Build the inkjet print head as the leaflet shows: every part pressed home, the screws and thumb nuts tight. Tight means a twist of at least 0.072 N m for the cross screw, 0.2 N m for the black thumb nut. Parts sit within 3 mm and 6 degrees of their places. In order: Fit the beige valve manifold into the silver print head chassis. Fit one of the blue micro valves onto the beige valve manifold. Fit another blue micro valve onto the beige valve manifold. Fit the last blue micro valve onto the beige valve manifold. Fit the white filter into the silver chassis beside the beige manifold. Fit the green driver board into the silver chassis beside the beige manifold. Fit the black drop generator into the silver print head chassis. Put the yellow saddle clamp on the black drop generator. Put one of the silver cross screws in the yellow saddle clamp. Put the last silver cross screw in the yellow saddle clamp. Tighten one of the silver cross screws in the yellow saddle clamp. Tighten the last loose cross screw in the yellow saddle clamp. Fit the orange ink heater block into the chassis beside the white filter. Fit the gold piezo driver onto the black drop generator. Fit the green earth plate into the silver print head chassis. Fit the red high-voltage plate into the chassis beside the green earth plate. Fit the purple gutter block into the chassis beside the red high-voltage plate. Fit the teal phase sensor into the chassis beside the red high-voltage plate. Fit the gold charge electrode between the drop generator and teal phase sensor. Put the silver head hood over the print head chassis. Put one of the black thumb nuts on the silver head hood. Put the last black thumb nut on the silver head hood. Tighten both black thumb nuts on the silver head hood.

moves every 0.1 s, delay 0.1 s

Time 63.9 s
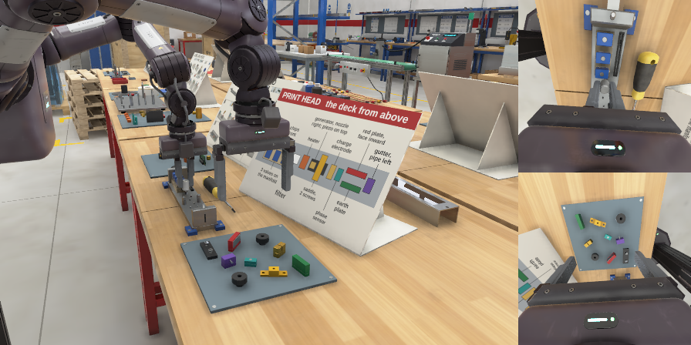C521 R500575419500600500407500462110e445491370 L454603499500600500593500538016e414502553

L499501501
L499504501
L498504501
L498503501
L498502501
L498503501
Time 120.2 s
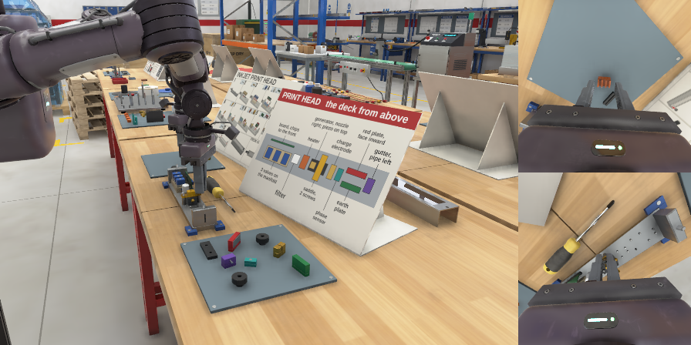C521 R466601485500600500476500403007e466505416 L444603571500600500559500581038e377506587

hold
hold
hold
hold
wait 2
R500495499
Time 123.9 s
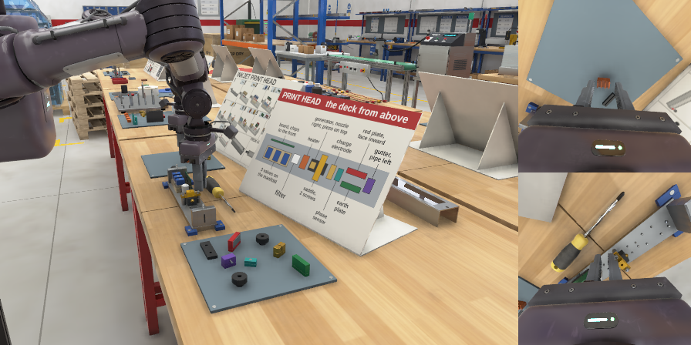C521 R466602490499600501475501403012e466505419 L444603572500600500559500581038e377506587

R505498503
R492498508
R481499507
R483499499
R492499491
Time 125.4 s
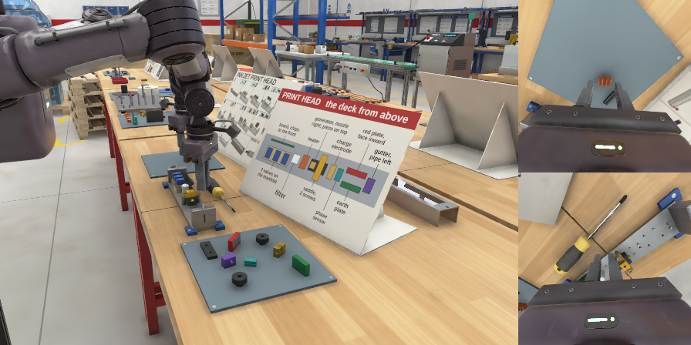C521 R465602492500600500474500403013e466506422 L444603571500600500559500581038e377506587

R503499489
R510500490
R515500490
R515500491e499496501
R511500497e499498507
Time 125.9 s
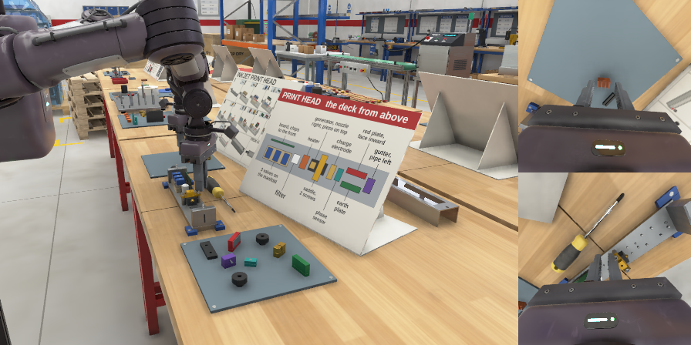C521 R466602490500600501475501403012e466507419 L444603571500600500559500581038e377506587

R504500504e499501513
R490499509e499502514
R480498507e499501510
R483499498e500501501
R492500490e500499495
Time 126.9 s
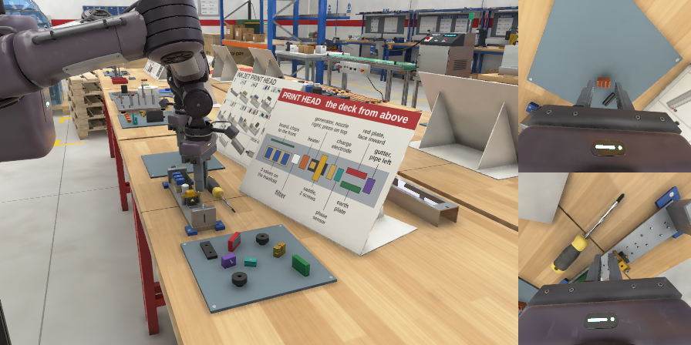C521 R467602490500600501475501403012e466506419 L444603571500600500559500581038e377506587

R505500504
R491500508
R480500507
R483500498
R492499490
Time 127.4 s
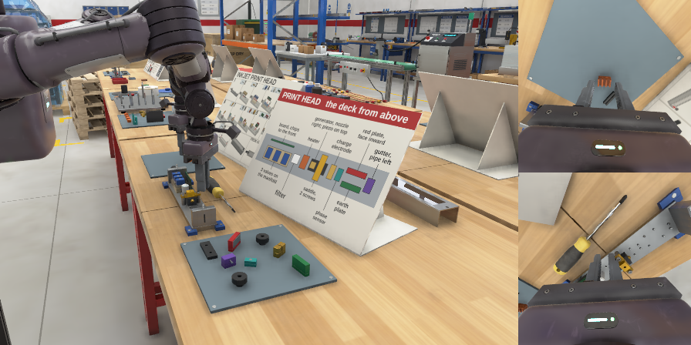C521 R465602492500600500474500403013e466506422 L444603571500600500559500581038e377506587

R502499489
R509499491
R514499490
R515499490
R511499496
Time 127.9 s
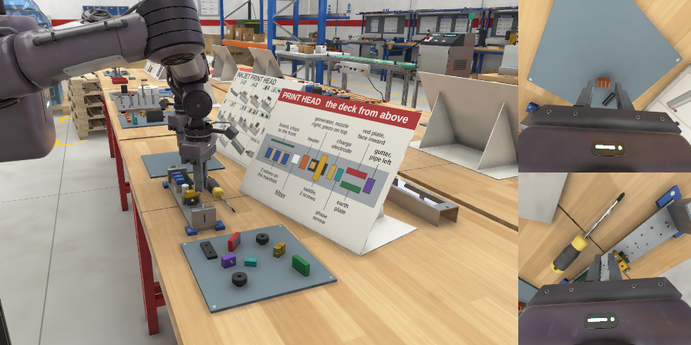C521 R466602490500600501475501403012e466507419 L444603571500600500559500581038e377506587

R505499503
R491498508
R480499506
R482499498
R491499490e500498495
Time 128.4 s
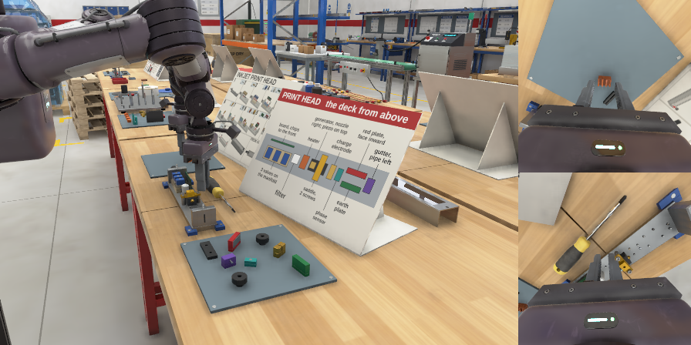C521 R465602492500600500475500403013e466507422 L444603571500600500559500581038e377506587

R503499490e500497495
R509500490
R514500489
R516500489
R514501495
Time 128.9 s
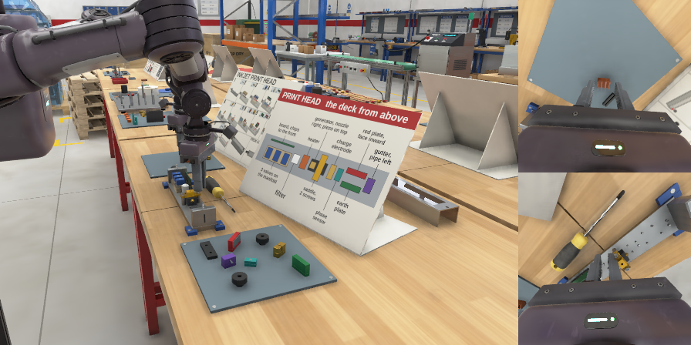C521 R465602491499600501475501403012e466506419 L443603572500600500559500581038e377506587

R508501502
R493500506499500499500
R480498506
R481498498
R490499490
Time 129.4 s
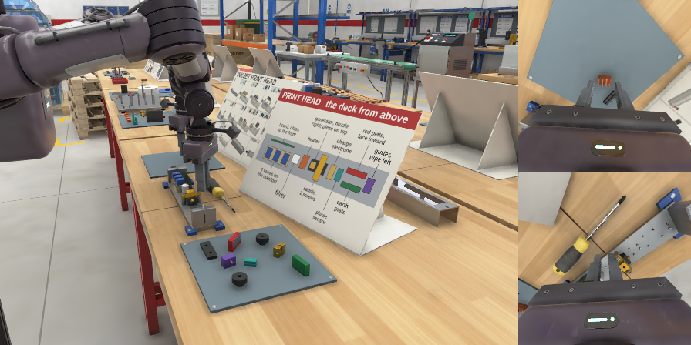C521 R465602491500600500474500403013e466506422 L444603571500600500559500581038e377506587

R501499490
R506500491
R510500490
R512500490
R510501490
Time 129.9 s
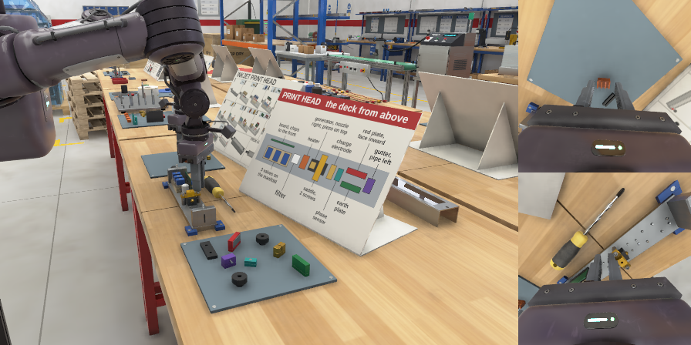C521 R464602491500600501475501403012e466506419 L443603572500600500559500581038e377506587

R507501491
hold
hold
hold
R508500495
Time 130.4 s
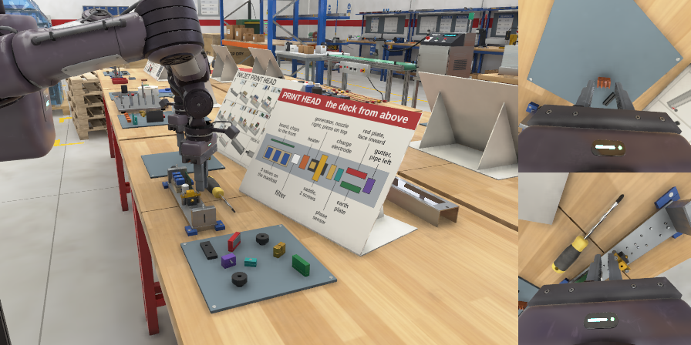C521 R466602490499600502474501403012e466506419 L444603571500600500559500581038e377506587

R513500496498498499500
R513500491498487499500
R508499488499473500500e498491498
R500498493500460500500e497488500
R493499500500451499500e496488506
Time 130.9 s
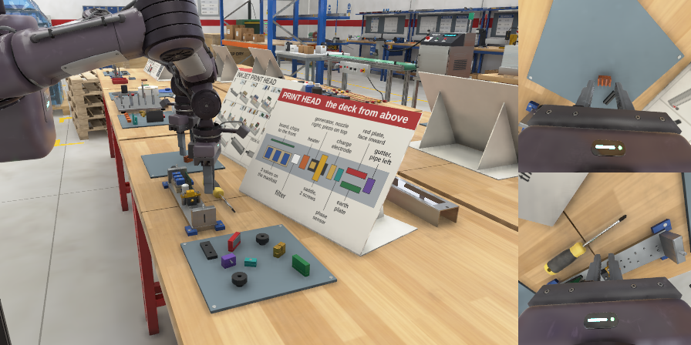C521 R471602486500600500502500400013e466504418 L444603571500600500559500581038e377506587

R490500504500448499500e496489510
R491500504500452500500e496490510
R492500499500466501500e497493505
R493501494500482500500
R494500494501493500500
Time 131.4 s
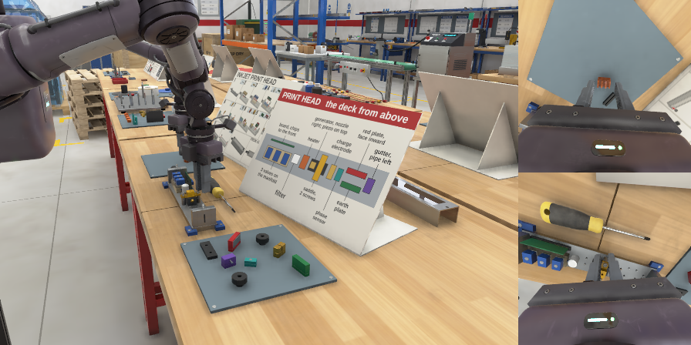C521 R467602488500600499573499432013e464498422 L444603571500600500559500581038e377506587

R495500495501498500487
R497500497
hold
hold
hold
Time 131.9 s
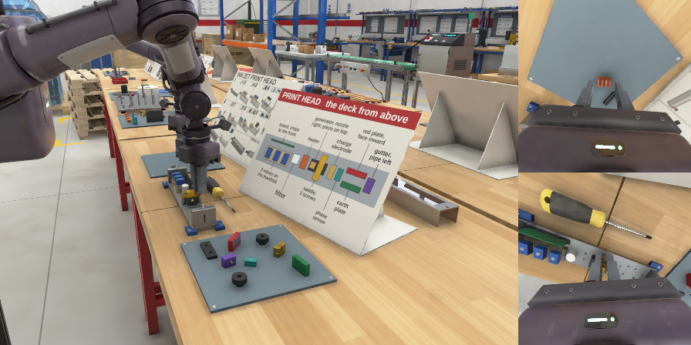C521 R465602487500600500576500435008e464498420 L444603571500600500559500581038e377506587

hold
R499499499500503500500
R500499498500518500500
R500499498500533500500
R500498497500540500500
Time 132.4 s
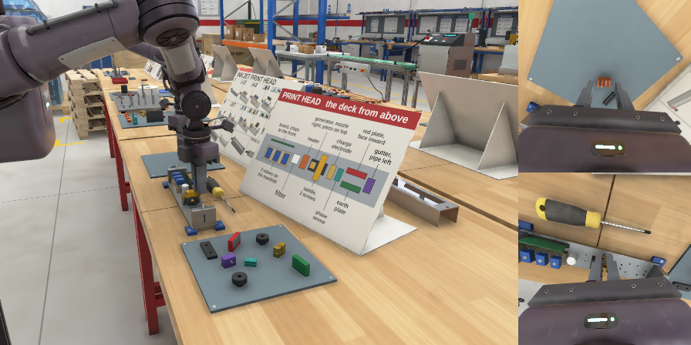C521 R465602486500600500562500422007e464499420 L444603571500600500559500581038e377506587

R500498497500541500500e503508497
R500498497500541500500
R500498497500539500500
R500498497500524500500
R500499498500509500500
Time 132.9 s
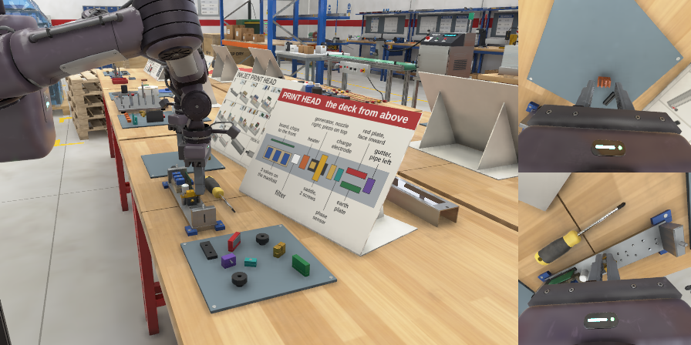C521 R466602485500600500495500400007e466504417 L444603571500600500559500581038e377506587

hold
hold
R499499499500500500515
R499499499500500500505
hold
hold
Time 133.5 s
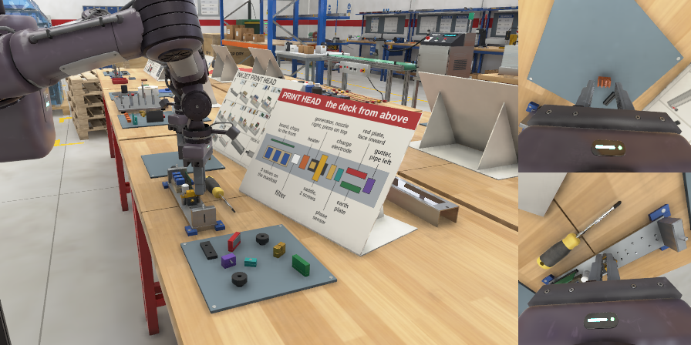C521 R466602485500600499491499400014e466505417 L444603571500600500559500581038e377506587

hold
hold
hold
hold
R499499500501478500500
R498499501501455500500e497490505
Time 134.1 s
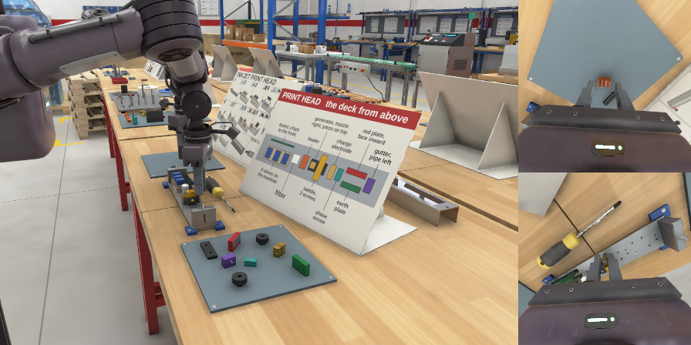C521 R466602485500600499491499400012e466505417 L444603571500600500559500581038e377506587

R498499501500446499500
R498500501500449499488
R498500500500468500500
hold
hold
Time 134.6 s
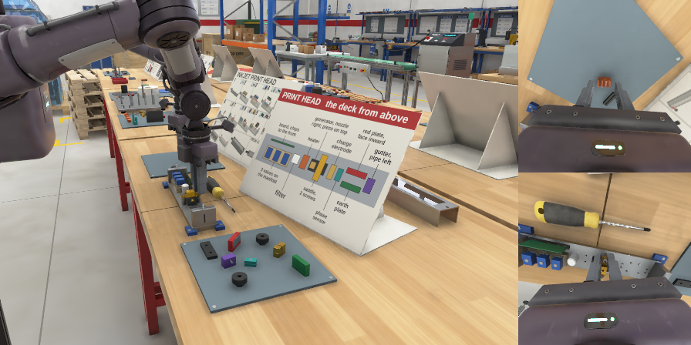C521 R465602487500600500566500425012e464500419 L444603571500600500559500581038e377506587

hold
R499500499500500500500
R499500499500503500500
R500500498500517500500e501502500
R500499498500533500500
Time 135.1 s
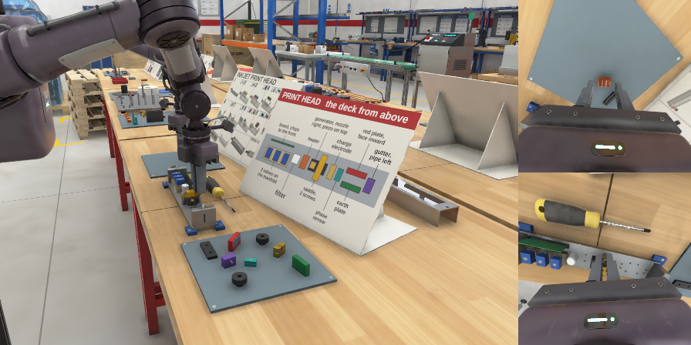C521 R465602486500600500563499423007e464500419 L444603571500600500559500581038e377506587

R500499497500541500500
R500499497501539500500
R500499498501524500500
R499499498500508500500
hold
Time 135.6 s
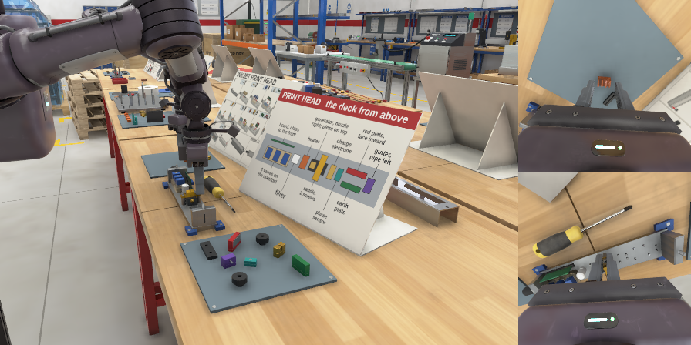C521 R466602486500600500511500401007e466504417 L444603571500600500559500581038e377506587

hold
R499499498500500500514
R499499499500500500506
hold
hold
hold
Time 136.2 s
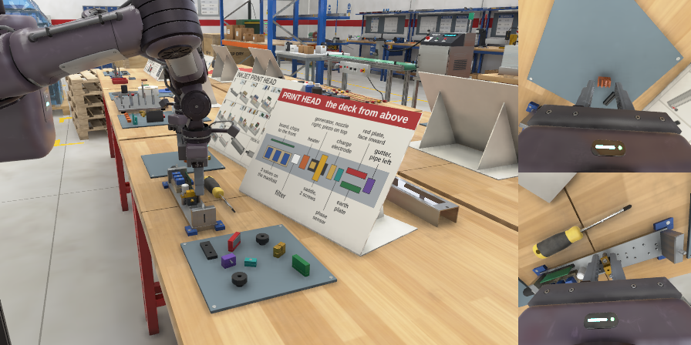C521 R465602486500600500510500401021e466504417 L444603571500600500559500581038e377506587

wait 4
R499500498
hold
hold
hold
R499494499
R498488498500501500500
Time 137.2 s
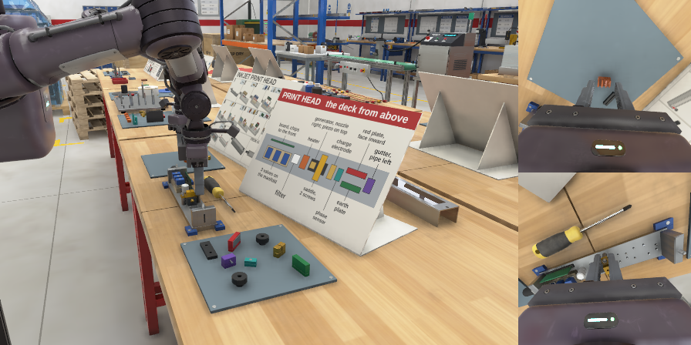C521 R465602486500600500510500401013e466504417 L444603571500600500559500581038e377506587

R495485494500506500500
R491487488500511500500e498493490
R485493481500516500500
R481500477500520500500
R482506480500518500500
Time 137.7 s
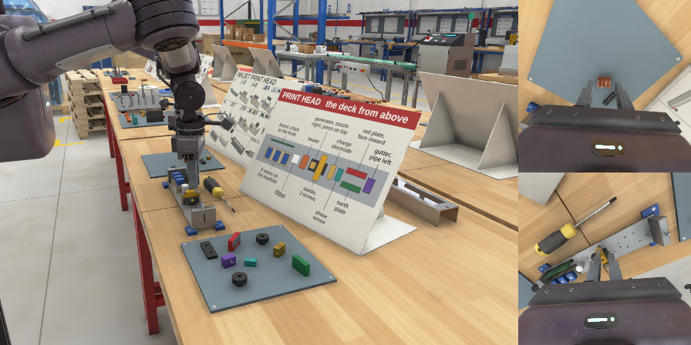C521 R462597481500600500495500400013e465501412 L444603571500600500559500581038e377506587

R488509486500513500500
R494509493500507500500
R498508497
R499505499
R499502499
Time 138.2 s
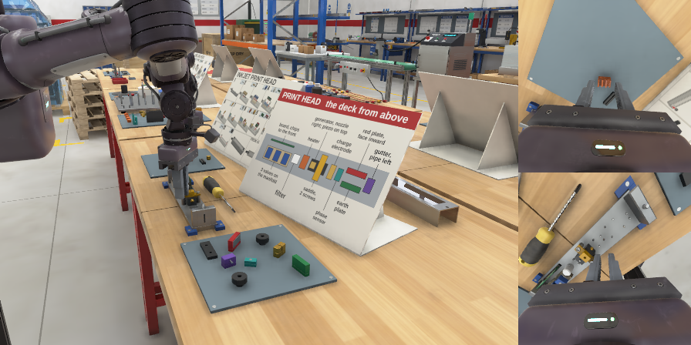C521 R456601475500600500474500403013e466504407 L444603571500600500559500581038e377506587

R499500499500500500500
hold
hold
R501500504
R501500509
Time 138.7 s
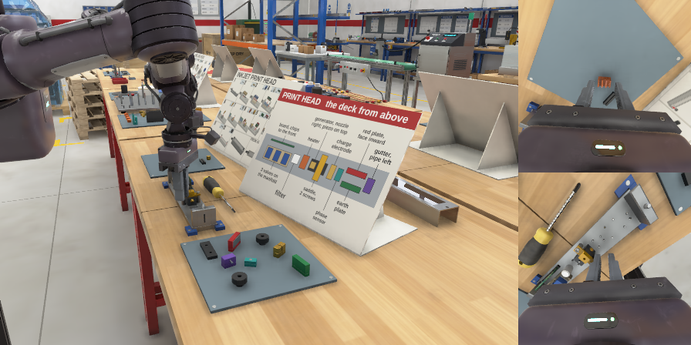C521 R456602475500600500474500403013e466505407 L444603571500600500559500581038e377506587

R495500508
R488500506
R484501507
R484501506
R487501501
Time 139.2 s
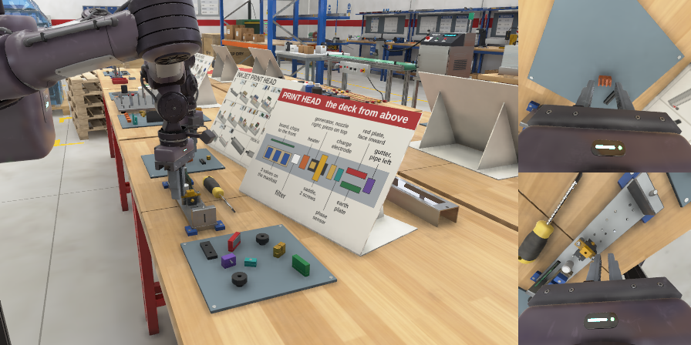C521 R453602478501600499474499403012e466505411 L444603570500600500559500581038e377506587

R493501495
R508500490
R519500490
R516500498
R506500507e500497509
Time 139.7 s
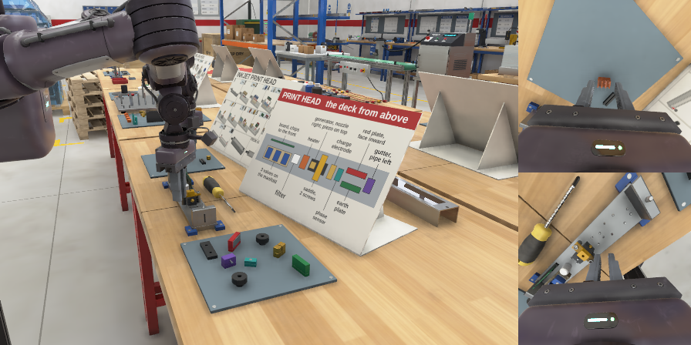C521 R456602476500600500474500403013e466506408 L444603571500600500559500581038e377506587

R495499508
R489498506
R485498507
R485498506
R488499501
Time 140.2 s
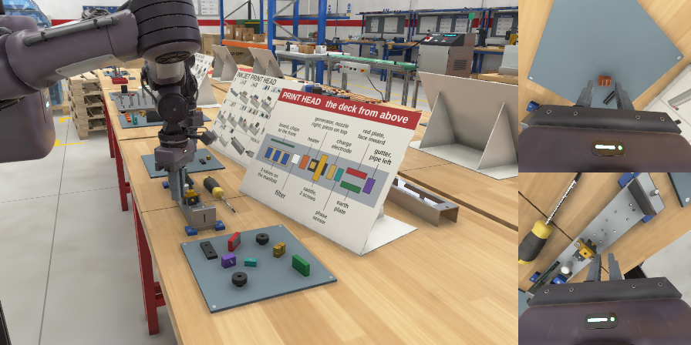C521 R453602478500600499474499403012e466505411 L444603571500600500559500581038e377506587

R493499495
R506499491
R517499492
R515499499
R506499506
